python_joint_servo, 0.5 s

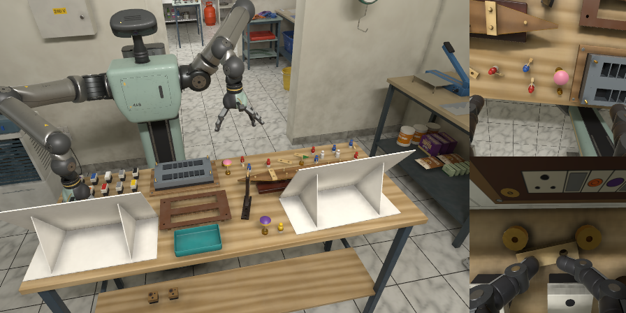R joints 111 45 -124 105 -68 10 -126, 519 -278 27, 0 0 -100, 4 -100 0, 17, tips 0 -18 145, 23 102 129, 0 17 147, -23 102 129. L joints -6 142 17 121 -61 45 -125, 418 343 266, 0 0 -100, 0 -100 0, 126, tips 0 76 145, 23 -102 129, 0 -74 147, -23 -102 129. Torso joints 679. Base. Camera 1430 150 850, -80 14 -58, 20 98 -3
right.servo_j([1.944, 0.788, -2.163, 1.826, -1.194, 0.172, -2.192])
right.gripper.move(0.017)
right.move_thumb(0.000, -0.018, 0.145)
right.move_index(0.023, 0.102, 0.129)
right.move_middle(0.000, 0.017, 0.147)
right.move_ring(-0.023, 0.102, 0.129)
left.servo_j([-0.112, 2.474, 0.302, 2.113, -1.071, 0.786, -2.188])
left.gripper.move(0.126)
left.move_thumb(0.000, 0.076, 0.145)
left.move_index(0.023, -0.102, 0.129)
left.move_middle(0.000, -0.074, 0.147)
left.move_ring(-0.023, -0.102, 0.129)
torso.move(0.679)
base.move(0.000, 0.000, 0.000)

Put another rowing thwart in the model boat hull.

right.servo_j([1.937, 0.796, -2.156, 1.836, -1.198, 0.165, -2.130])
right.gripper.move(0.018)
right.move_thumb(0.000, -0.019, 0.146)
right.move_middle(0.000, 0.016, 0.147)
left.servo_j([-0.113, 2.474, 0.302, 2.112, -1.071, 0.786, -2.188])
left.move_index(0.023, -0.103, 0.129)
left.move_ring(-0.023, -0.103, 0.129)
